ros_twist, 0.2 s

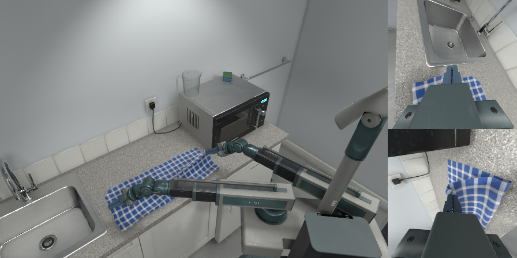R 440 494 1023, 32 75 -58, -55 -35 -75, 2. L 6 929 1020, -12 80 -59, 75 47 47, 2. Camera -704 448 2107, 78 9 -62, 12 -99 0

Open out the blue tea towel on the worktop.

right_twist: {linear: {x: 0.059, y: 0.064, z: -0.082}, angular: {x: -0.58, y: -0.11, z: -0.15}}
right_gripper: {position: 0.001}
left_twist: {linear: {x: 0.055, y: 0.061, z: -0.087}, angular: {x: -0.42, y: -0.48, z: -0.21}}
left_gripper: {position: 0.005}
